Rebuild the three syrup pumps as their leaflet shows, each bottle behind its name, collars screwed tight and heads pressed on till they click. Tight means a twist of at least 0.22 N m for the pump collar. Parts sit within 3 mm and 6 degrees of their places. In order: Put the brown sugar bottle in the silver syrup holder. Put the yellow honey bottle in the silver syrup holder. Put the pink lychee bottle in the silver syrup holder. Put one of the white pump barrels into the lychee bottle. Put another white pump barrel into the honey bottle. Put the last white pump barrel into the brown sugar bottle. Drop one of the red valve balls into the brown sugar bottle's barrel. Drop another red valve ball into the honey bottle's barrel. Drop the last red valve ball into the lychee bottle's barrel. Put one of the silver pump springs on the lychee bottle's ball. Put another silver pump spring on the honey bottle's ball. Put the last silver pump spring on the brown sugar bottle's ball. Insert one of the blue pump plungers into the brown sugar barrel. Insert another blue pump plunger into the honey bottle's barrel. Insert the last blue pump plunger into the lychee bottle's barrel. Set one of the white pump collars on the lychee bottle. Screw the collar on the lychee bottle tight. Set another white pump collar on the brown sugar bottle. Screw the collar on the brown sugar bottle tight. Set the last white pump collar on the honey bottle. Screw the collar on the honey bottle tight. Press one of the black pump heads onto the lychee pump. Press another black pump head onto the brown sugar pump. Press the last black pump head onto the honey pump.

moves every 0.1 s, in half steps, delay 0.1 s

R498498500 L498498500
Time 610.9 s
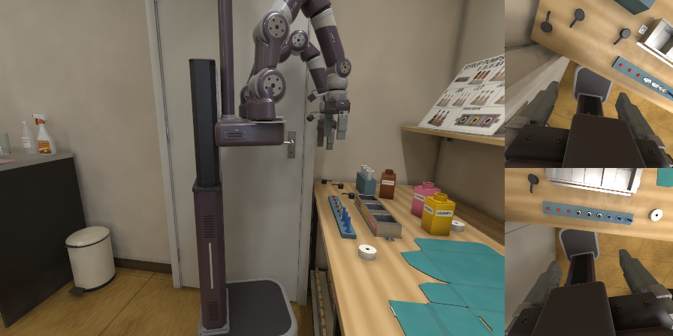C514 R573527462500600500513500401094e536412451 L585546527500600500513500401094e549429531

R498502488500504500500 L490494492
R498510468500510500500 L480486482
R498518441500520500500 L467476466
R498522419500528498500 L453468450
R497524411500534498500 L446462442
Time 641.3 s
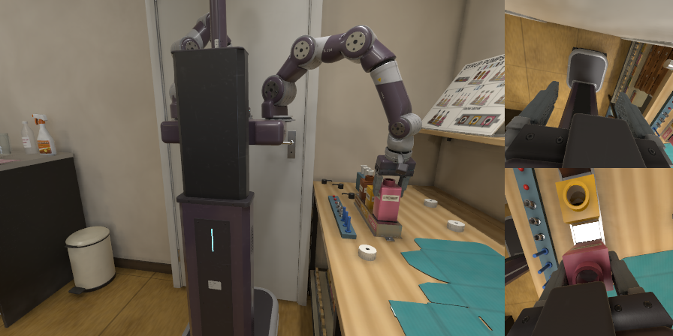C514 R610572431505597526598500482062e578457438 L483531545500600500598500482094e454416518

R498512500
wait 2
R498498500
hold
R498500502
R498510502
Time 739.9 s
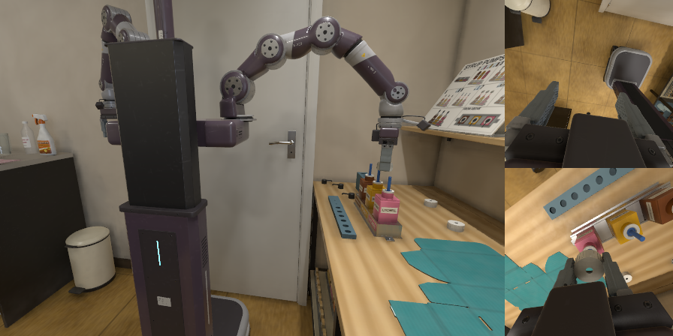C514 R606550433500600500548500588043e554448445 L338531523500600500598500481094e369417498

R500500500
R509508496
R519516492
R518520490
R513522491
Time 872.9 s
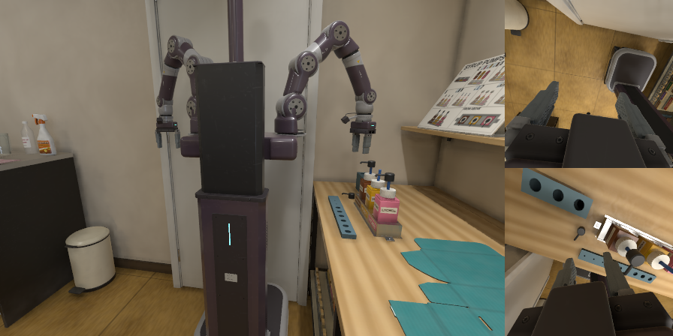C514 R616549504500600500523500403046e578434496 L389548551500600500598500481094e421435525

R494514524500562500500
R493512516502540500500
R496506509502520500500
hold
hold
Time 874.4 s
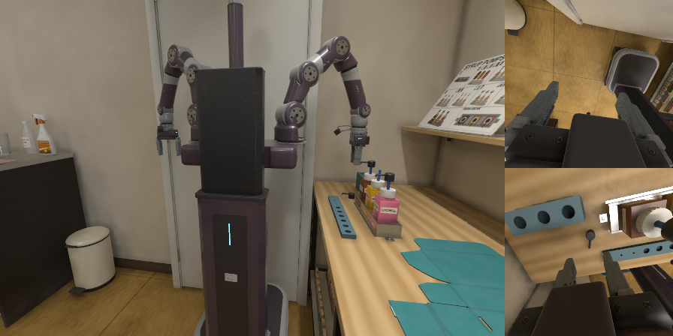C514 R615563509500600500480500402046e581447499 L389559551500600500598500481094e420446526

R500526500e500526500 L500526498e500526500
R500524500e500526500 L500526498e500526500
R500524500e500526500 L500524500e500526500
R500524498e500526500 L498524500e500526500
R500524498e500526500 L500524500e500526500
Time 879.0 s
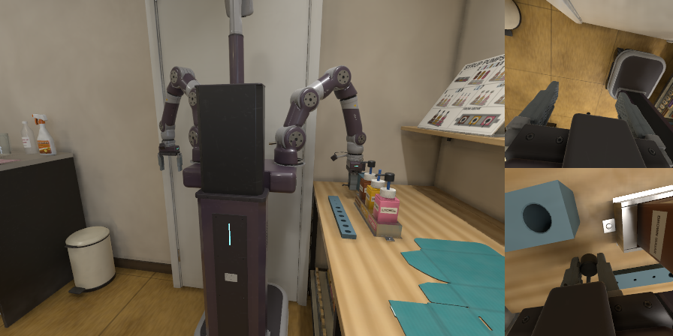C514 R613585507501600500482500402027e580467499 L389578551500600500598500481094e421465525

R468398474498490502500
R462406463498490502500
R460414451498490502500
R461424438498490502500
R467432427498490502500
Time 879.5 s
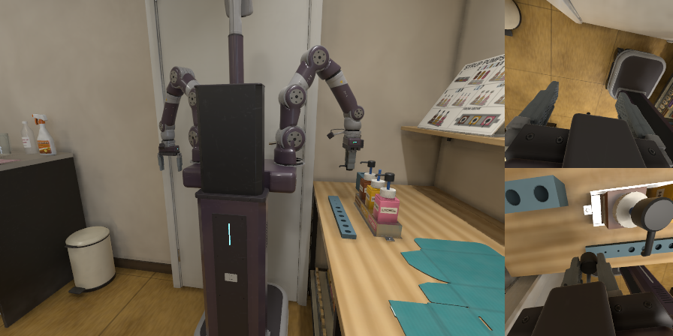C514 R603560495501600500491500400027e554453489 L389579551500600500598500481094e421465525

R481444414498490502500
R497456403496490503500
R523468402496490501500
R544480404496492501500
R560490413496492501500
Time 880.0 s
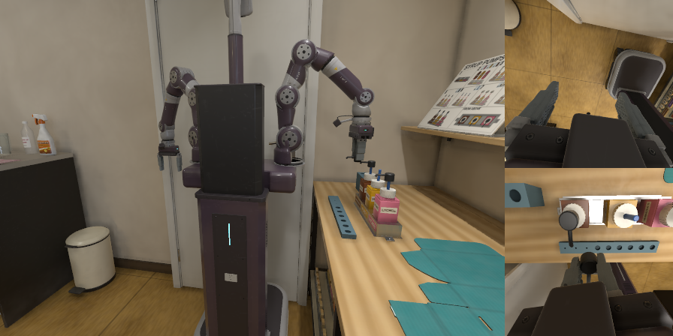C514 R605549470501600501500501400027e550452484 L389579551500600500598500481094e420465525

R564498424498492500500
R550502445
R532504467498498498500
R516502487
R505500497
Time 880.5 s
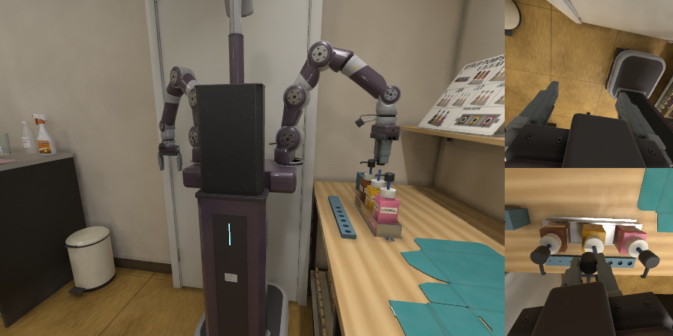C514 R616549457500600500504500400027e562455478 L389578551500600500598500481094e420465525

hold
hold
R498502498499500506500
R497504496500500510500
R500504498500500508500
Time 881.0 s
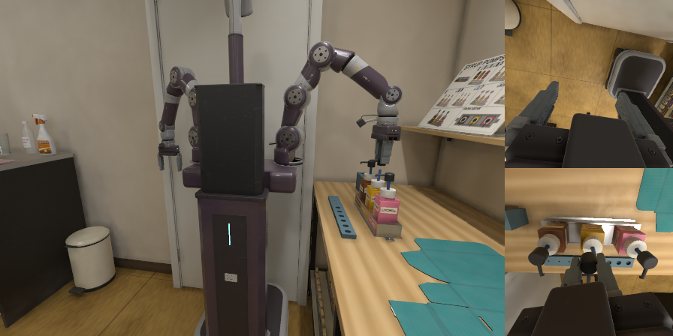C514 R616550457496600500504500400027e564456478 L389578551500600500598500481094e421465525

hold
hold
R498498500
hold
hold
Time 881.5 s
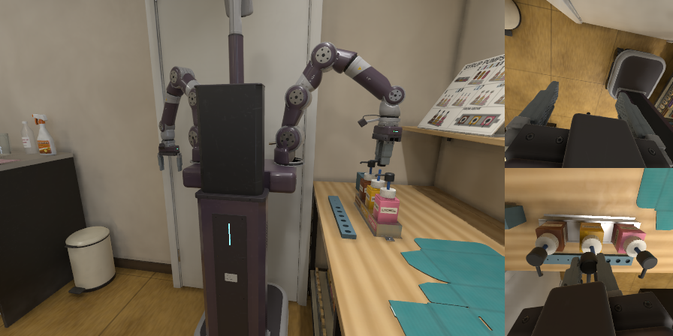C514 R616550457495600499504499400027e564456477 L389578551500600500598500481094e421465525

R500500502 L500498500
R500502502e504496497 L500490500e498490500
Re509486496 L500480500e500480500
Re513478495 L500474500e500474500
Re515474493 L500468500e498468502
Re515474495 L500468500e498466500
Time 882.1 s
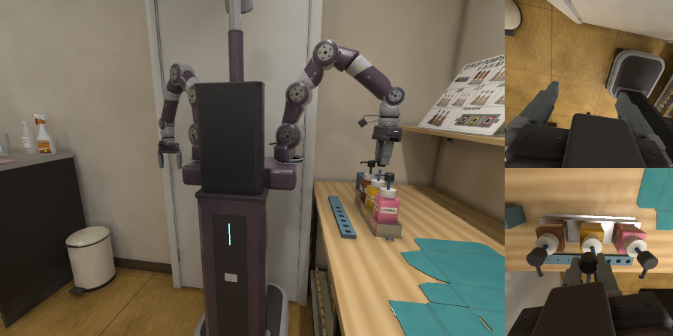C514 R616550457495600499504500400027e567452476 L389574551500600500598500481094e421459525

R500498500e515476495 L500468502e500468500
Re513478493 L500472502e498472500
L498478500e500480500
R498498500 L498488500e502490500
Le502498500
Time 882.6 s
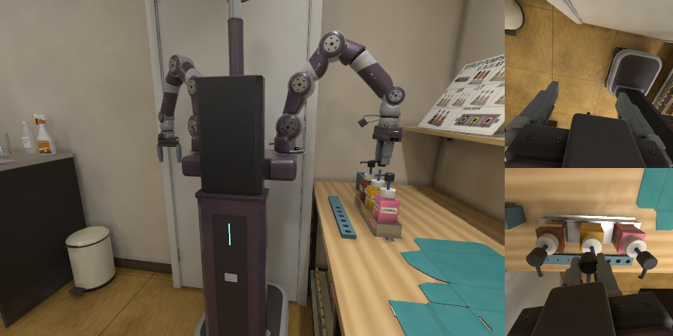C514 R616550457495600499504500400027e571447475 L389566551500600500598500481094e421453525

hold
L500498500
hold
hold
R495506497500502510500
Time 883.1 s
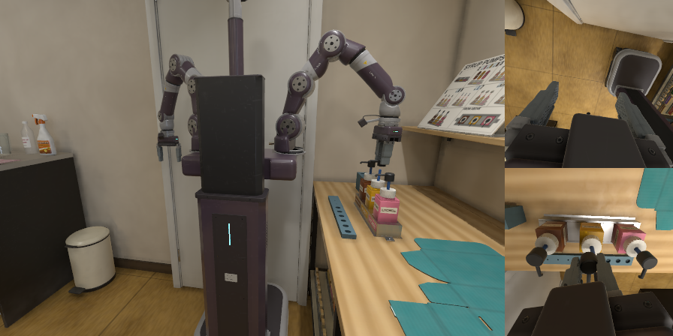C514 R616550457495600499504499400027e570447475 L389566551500600500598500481094e421453525

R493512493500502520500
R495512493500502520500
R495510495499502516500
R495512497500500510500
R498514498
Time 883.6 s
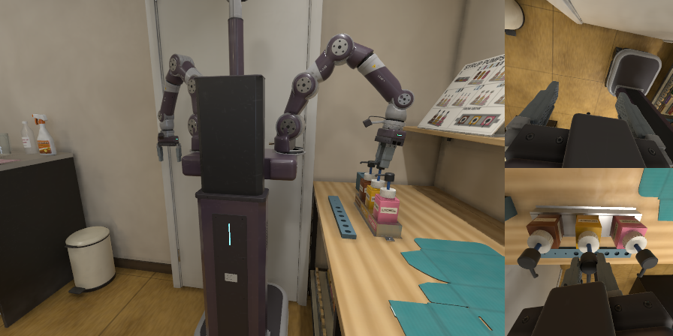C514 R615553455480598500503500400027e578452473 L389566551500600500598500481094e421453525

R500516500
R500516500
R500512502
hold
R500510502500500502500
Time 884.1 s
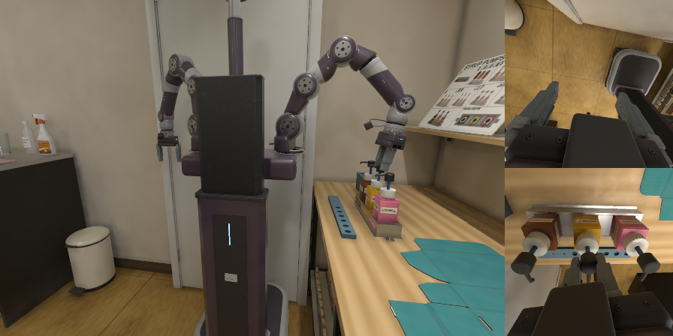C514 R615555455479598500503500400027e579453472 L389566551500600500598500481094e421453525

hold
hold
R498512500
R498518500
R498522502
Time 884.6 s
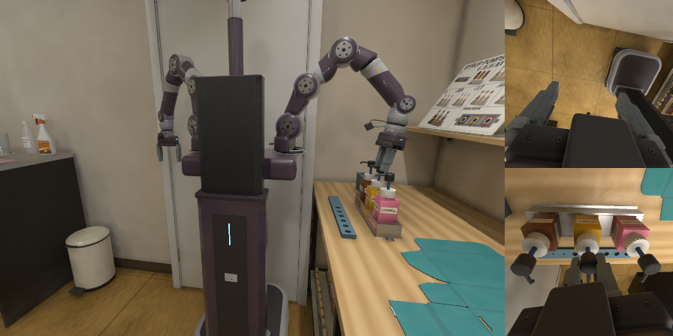C514 R615556455479598500503500400027e580453472 L389566551500600500598500481094e421453525

R496526503
R496526503
hold
hold
hold
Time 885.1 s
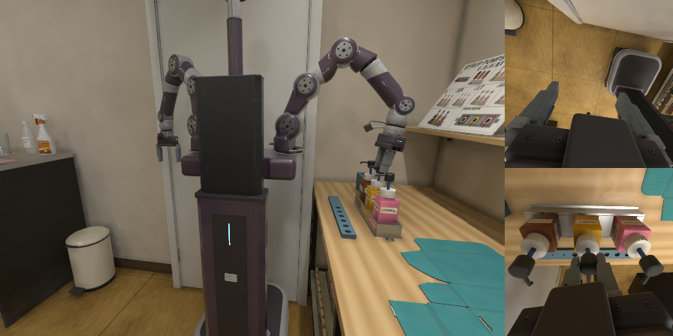C514 R615557455479598499503500400027e580454472 L388566551500600500598500481094e421453525

R498514502
R498506502500500502519
R498504502
hold
hold
R498492500
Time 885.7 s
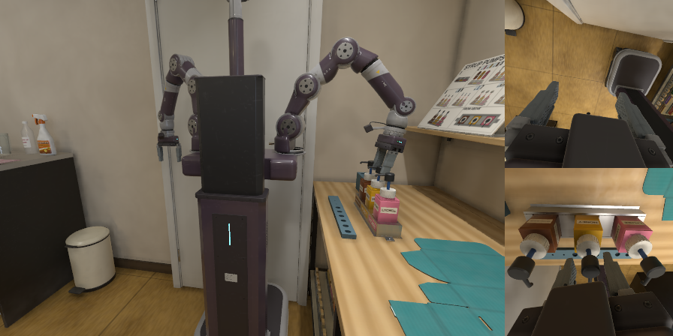C514 R615558455478598500503500400046e580454472 L389566551500600500598500481094e421453525

R498476500
R498462500
R498472500
R498488500
hold
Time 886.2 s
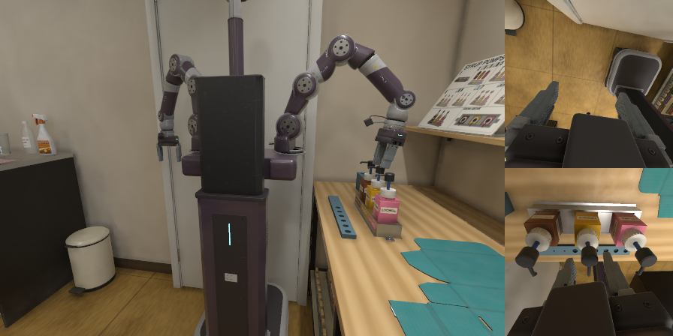C514 R614552455478598500503500400046e577451473 L389566551500600500598500481094e421453525

hold
hold
R500502500e504496497 L498496502e496492503
Re507490496 L498486502e496484503
Re513484495 L500476500e500476500
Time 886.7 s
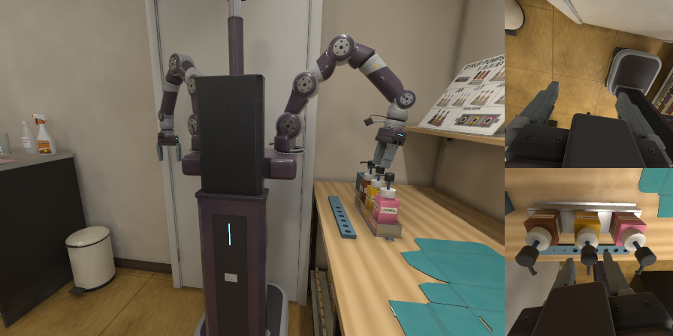C514 R614552455478598500503500400046e578450473 L389564551500600500598500481094e420451525

Re515480495 L500470500e500470500
Re517478495 L500468500e500468500
Re517480495 L500468500e498468500
Re513482495 L498470500e498468500
R498498502e509486496 L498476502e498474500
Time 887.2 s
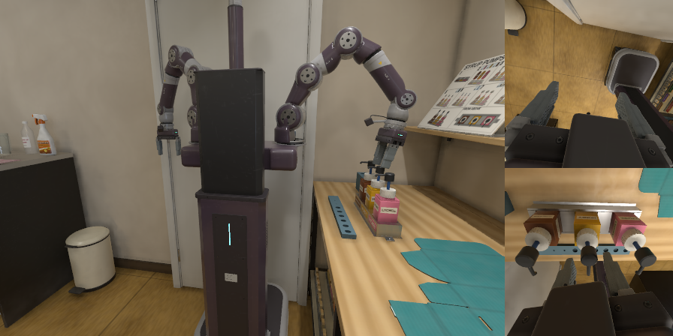C514 R614552455478598500503500400046e583445471 L389556551500600500598500481094e420442525

R498496502e504490497 L500484502e500484500
Re500494500
R500498500
L498498500
hold
hold
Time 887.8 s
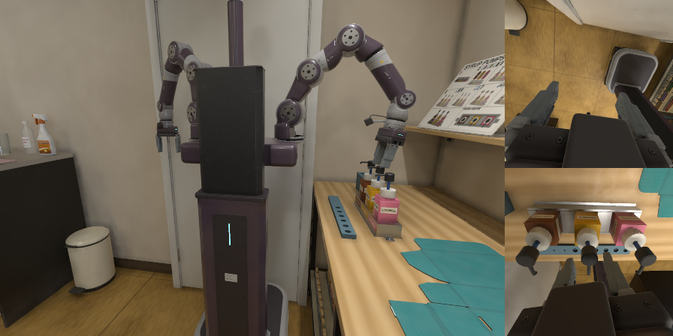C514 R614552455478598500503500400046e584444471 L389553551500600500598500481094e420440525

R500482502
R502468502
R500478502
R500492500
hold
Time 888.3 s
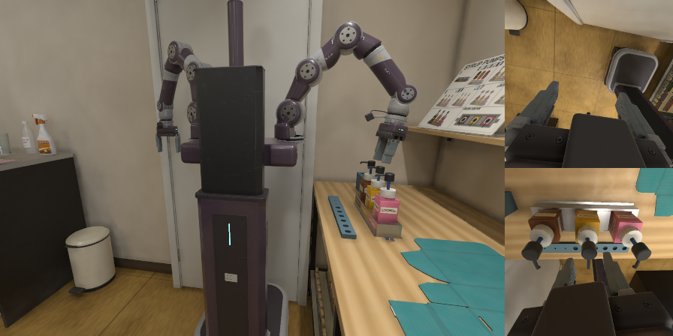C514 R615548455478598500503500400046e582442472 L389553551500600500598500481094e420440525

hold
R500504502501504494500
R500508502500510488500
R498510500498514482500
R498512500498514480500
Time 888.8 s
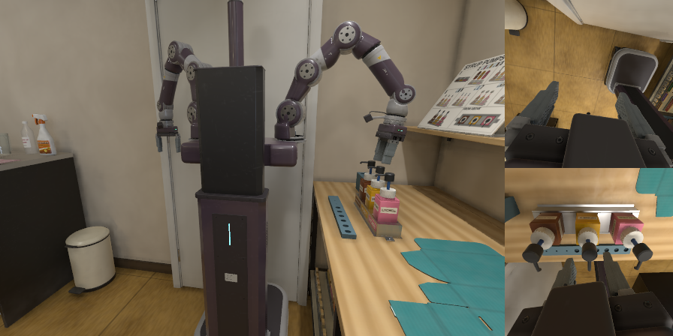C514 R615549455485599500498500400046e579441471 L389553551500600500598500481094e420440525

R500510500498512480500
R500510500499512484500
R500518502500508488500
R502524502498504492500
R500524500
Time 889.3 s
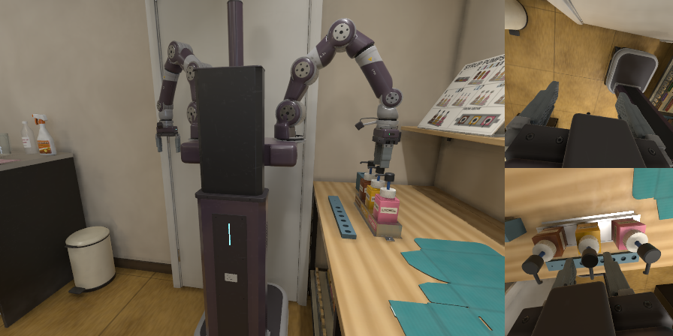C514 R615554455500600500488500401046e578441471 L389553551500600500598500481094e420440525

R498518500
R498508500
hold
hold
R500500500500500500468
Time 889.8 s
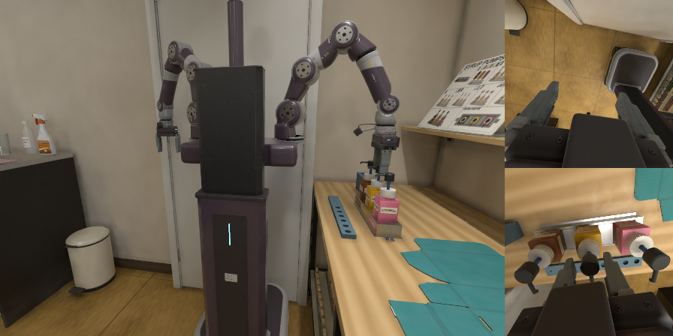C514 R615557455500600500487500401046e579442470 L389553551500600500598500481094e420440525

hold
hold
hold
R498498502
R495498503
hold
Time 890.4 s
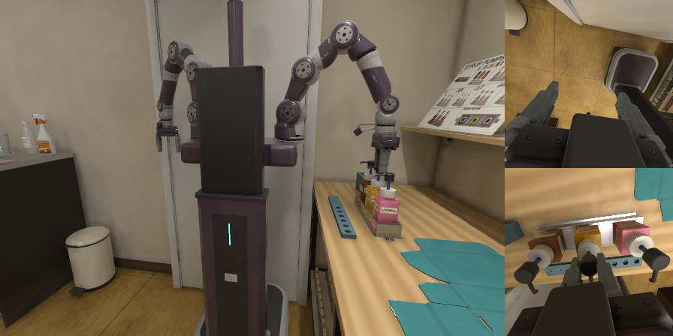C514 R615557455500600500487500401027e579442470 L389553551500600500598500481094e420440525

hold
hold
hold
R498500500500502498500
R498500500499502494500
